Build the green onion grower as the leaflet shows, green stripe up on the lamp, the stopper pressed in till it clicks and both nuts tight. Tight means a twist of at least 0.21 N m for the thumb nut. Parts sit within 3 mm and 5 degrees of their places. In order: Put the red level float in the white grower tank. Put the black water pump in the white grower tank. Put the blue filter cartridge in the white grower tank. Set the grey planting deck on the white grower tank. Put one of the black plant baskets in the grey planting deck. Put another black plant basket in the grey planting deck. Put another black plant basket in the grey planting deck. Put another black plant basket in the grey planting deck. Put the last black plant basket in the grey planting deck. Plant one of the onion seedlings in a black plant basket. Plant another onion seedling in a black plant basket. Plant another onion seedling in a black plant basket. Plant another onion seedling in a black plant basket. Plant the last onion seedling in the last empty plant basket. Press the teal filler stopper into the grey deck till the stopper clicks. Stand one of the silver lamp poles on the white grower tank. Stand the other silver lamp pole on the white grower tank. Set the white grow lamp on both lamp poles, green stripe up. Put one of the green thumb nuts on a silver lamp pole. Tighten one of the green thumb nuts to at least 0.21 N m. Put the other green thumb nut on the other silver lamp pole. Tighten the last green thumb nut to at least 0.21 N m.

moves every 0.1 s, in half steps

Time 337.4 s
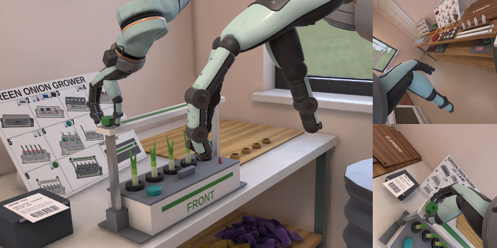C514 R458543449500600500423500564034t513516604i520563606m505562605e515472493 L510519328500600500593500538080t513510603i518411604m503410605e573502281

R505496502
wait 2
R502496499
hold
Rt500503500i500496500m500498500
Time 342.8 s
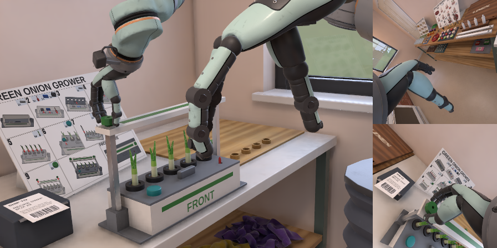C514 R458543449500600502428499569034t513516605i520563606m505563605e513471490 L510519328500600500593500538080t513510603i518411604m503410605e573502281

R503496501498464501500
hold
hold
hold
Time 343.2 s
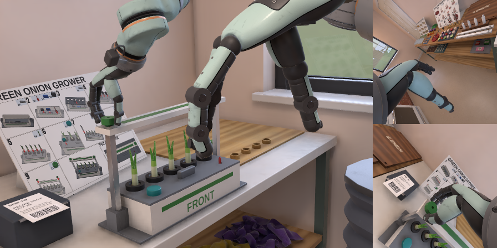C514 R458543449500600501422500563034t513516605i520563606m505563605e515471493 L510519328500600500593500538080t513510603i518411604m503410605e573502281

hold
R504496500500504500500t500504500i500496500m500498500
R504496500500512500500t500506500i500493500m500495500
R503498501500544500500
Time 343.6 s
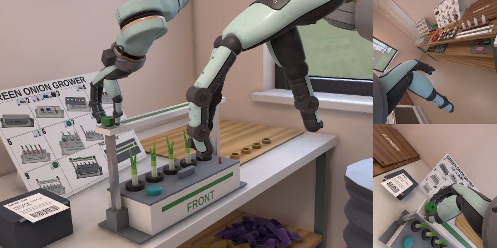C514 R459543450500600501428500570027t513520605i520558606m505560605e515471492 L510518329500600500593500538080t513510603i518411604m503410605e573502281

R502498499500578500500t500505500i500495500m500495500
R501496497500596500500t501507498i500495498m500498499
R501496497500602500500t503522493i499488496m500491497
R502496499501602502500t506534484i497481493m500486493
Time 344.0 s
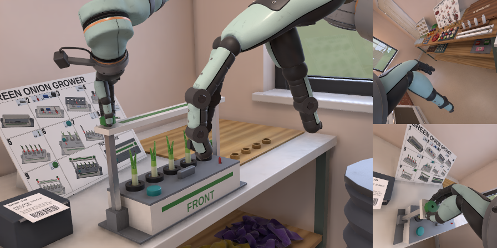C514 R458543450501600500492500600021t511523604i521557605m505556604e507473480 L510519328500600500593500538080t513510603i518411604m503410605e573502281

R503496501503602501500t506534484i497481493m500486493
R503496501502600499500t506533485i497480493m499486494
R504496498500600500500t506531487
R503496501500600500500t506528489i497482494m499488496
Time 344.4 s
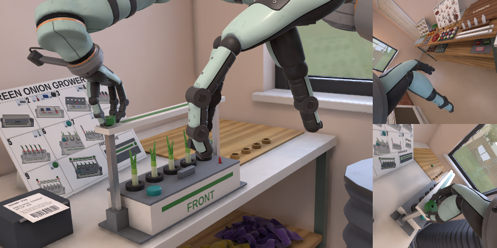C514 R458543450501600500565500576019t511524604i521556605m505555604e502477471 L510519328500600500593500538080t513510603i518411604m503410605e573502281

R503496501500600500500t506523491i497485495m500491497
R503496501500598500500t505518494i497488497m500494498e493542499 Le500504500
R504498500500598500500t504513497i498491498m500496499
R505498502501600502500t504509498i498492498m500498499
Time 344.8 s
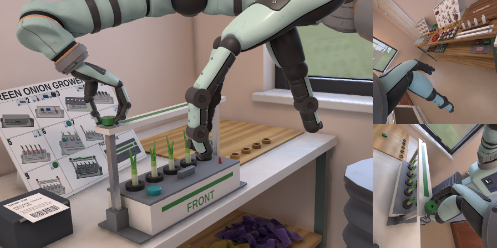C514 R459543450501600500600499509021t512523604i520557606m505555605e501486471 L510519328500600500593500538080t513510603i518411604m503410605e573502281

R505496502500592500500t503507498i499493498m501499499
R503496503498556501500t503507499m501500500
R503496501498520501500t502509498i499492498m500499500
Rt503515496i498490497m500496499
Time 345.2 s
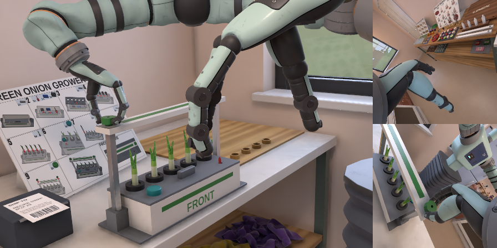C514 R459543451501600499596499474022t513522605i520557606m505556605e503491477 L510519329500600500593500538080t513510603i518411604m503410605e573502281

Rt504521493i498487496m499493497
hold
Ri498486496m500493497
Rm500493498
R506496499501522502500t503514496i498489497m500496499
